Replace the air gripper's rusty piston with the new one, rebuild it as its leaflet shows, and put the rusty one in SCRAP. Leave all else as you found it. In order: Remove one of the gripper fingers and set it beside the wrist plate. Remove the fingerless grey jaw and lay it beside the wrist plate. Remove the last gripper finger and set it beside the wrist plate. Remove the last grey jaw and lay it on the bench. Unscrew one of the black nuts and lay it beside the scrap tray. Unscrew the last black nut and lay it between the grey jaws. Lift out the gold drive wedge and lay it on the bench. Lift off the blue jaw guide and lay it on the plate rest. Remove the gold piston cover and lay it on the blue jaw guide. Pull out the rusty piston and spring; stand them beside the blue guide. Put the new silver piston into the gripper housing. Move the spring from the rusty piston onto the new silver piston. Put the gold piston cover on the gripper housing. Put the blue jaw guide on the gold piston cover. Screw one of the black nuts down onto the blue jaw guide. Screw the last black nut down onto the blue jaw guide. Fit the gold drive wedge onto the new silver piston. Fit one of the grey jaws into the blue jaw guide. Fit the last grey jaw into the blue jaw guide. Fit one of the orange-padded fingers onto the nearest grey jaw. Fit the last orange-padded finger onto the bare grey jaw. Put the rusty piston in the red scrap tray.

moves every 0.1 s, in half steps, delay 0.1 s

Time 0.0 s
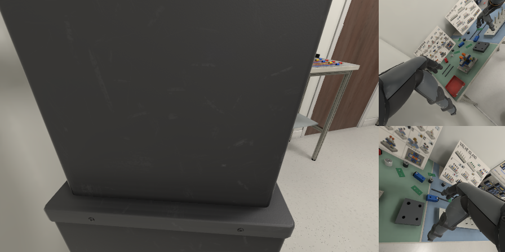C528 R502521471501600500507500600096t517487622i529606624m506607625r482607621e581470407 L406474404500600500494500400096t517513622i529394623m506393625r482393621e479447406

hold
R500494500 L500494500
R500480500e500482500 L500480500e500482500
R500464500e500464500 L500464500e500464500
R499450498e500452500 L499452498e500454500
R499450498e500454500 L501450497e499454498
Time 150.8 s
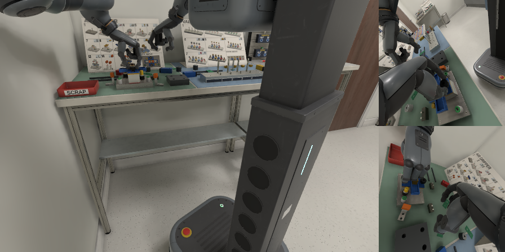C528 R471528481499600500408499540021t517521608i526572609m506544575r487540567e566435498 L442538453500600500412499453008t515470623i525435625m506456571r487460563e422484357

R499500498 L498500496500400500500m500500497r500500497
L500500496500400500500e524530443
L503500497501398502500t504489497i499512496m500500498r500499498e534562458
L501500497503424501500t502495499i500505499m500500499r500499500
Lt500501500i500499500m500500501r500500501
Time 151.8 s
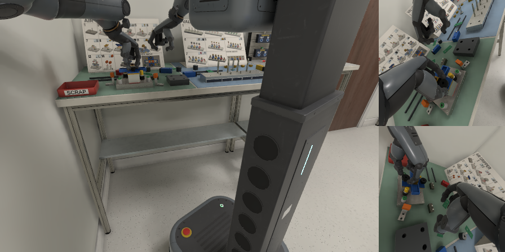C528 R471528481499600500408499540021t517521608i526572609m506544575r487540567e566435498 L442538453499600499451499413012t515472623i525432625m506456568r487459559e423484346

L503496503501606497500
L503498503501604497500t501501500m500500502r500500502
R503500501 L503498503499606498500t502500501i500501500m500500507r500501506
L503500503499606498500t502496501i499506500r500500507
L503498503500604500500m500500505r500500505
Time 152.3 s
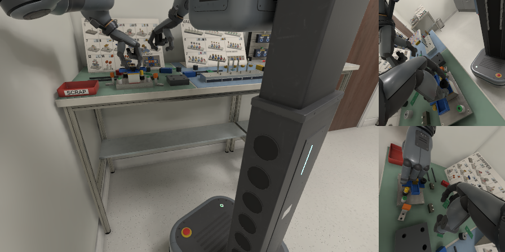C528 R471528481499600500408499540021t517521608i526572609m506544575r487540567e566435498 L443538453500600501400500491014t516474623i525431625m506456572r487460563e423486369

L504500500498578501500t501495500i500506500
R499498498 L502498499498538501500t501496499i500504499
L499500498498484501500t500491497i499509497m500500497r500500498
L497500497498432501500t501485496i499514495r500500497e488500444
L497500497498404501500t501486496m500500497
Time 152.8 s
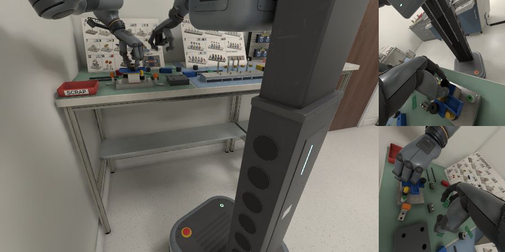C528 R471528481499600500408499540021t517521608i526572609m506544575r487540567e566435498 L443538454500600500402500521009t516471624i525436625m506456573r487460566e424485373

L498498496500396500500t503485496i499514495m500500497r500500497
L498498496500396500500i499515495m500500497r500500497
L498498496500396500500t505486496m500500497
L498498496501396502500m500500497r500500497
L498500496501400502500
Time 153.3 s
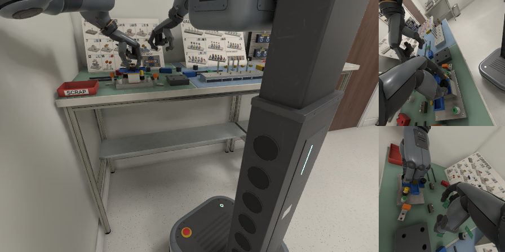C528 R471528481499600500408499540021t517521608i526572609m506544575r487540567e566435498 L442538453500600499426500432007t514470623i525436625m506456569r487460561e422484348

L500500496500402500500m500500497r500499497
L502500495500400500500
L501498497501420502500m500500497r500499498
L501498497503458501500
hold
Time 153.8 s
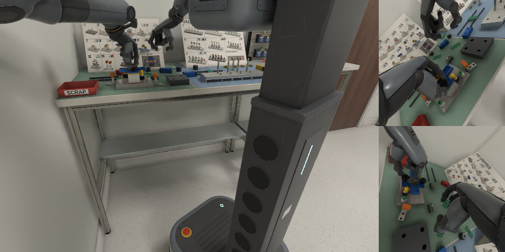C528 R471528481499600500408499540021t517521608i526572609m506544575r487540567e566435498 L443538453501600500497500400007t514470623i525436625m506456565r487458558e426489339

Lt506487496m500499499r500499499
hold
Lt503492498i499509497
L501498497498498501500t500499500i500501500m500501501r500501501
L502500499498516501500t499501500i500499500
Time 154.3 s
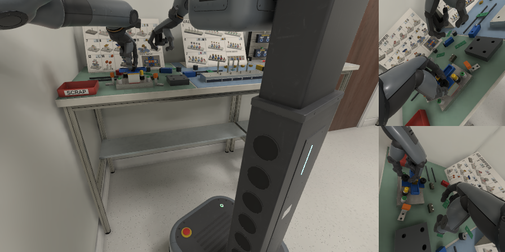C528 R471528481499600500408499540021t517521608i526572609m506544575r487540567e566435498 L442538453500600500499500400008t515470623i525435625m506455563r486457557e426489339

L502500499500556500500t499502500i500499500
L500500500500588500500t500502500i500499500
L497500503500598500500t500503500i500498500
L498498505501600497500t500503500i500497500
R501500502 L502496504501602497500i500497499
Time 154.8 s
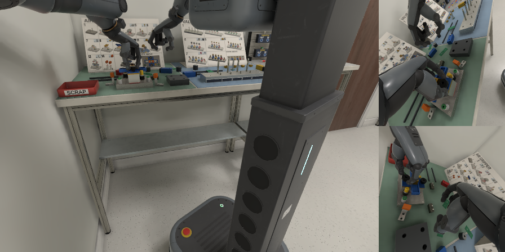C528 R471528481499600500408499540021t517521608i526572609m506544575r487540567e566435498 L442538453499600499448499414012t514472623i525432625m506456564r487459558e422481345

L503496503501604497500t500502500i500499500m500500501r500500501
L503498503499606498500t502502500i500501500m500500505r500501504
L503498503500606500500t503496500i500504500m500500510r500501509
L503500501500606500500i499506500m500500509
L503500501500592500500i499506500
